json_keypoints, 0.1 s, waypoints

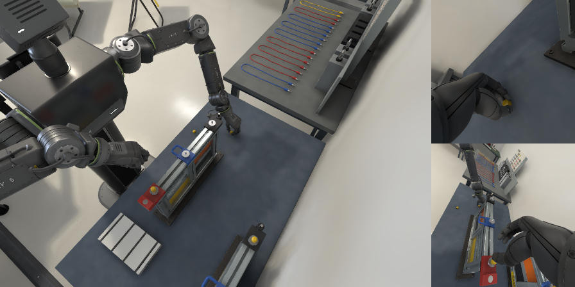R 353 -62 392, 0 0 -100, 51 86 0, 26, tips 12 20 105, 20 58 106, 6 59 105, -9 34 55, -18 33 50. L 420 410 14, 0 0 -100, -100 1 0, 9, tips 13 -27 105, 20 -47 105, 5 -49 105, -8 -33 55, -18 -33 50. Base. Camera 684 -175 965, -27 44 -86, 83 55 2
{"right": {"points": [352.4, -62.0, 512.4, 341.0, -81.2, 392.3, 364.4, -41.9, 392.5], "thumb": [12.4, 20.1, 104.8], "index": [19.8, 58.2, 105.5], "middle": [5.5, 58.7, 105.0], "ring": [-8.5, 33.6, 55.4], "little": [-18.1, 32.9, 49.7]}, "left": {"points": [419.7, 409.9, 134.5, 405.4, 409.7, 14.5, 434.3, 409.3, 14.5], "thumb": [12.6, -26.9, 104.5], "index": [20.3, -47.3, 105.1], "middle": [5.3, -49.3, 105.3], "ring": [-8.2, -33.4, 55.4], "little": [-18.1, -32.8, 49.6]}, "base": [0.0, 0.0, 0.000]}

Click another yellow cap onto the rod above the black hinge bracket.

{"right": {"points": [354.1, -62.2, 511.8, 341.5, -82.1, 391.9, 365.8, -42.2, 391.8], "thumb": [12.4, 19.6, 104.4], "ring": [-8.9, 33.7, 54.2], "little": [-17.6, 32.1, 48.9]}, "left": {"points": [421.7, 404.9, 200.6, 411.8, 404.7, 80.6, 431.8, 404.4, 80.6], "thumb": [13.7, -33.6, 103.3], "index": [19.8, -46.0, 104.1], "middle": [5.2, -46.9, 104.3], "ring": [-8.2, -33.4, 52.4], "little": [-17.1, -32.8, 46.8]}, "base": [0.0, 0.0, -0.001]}
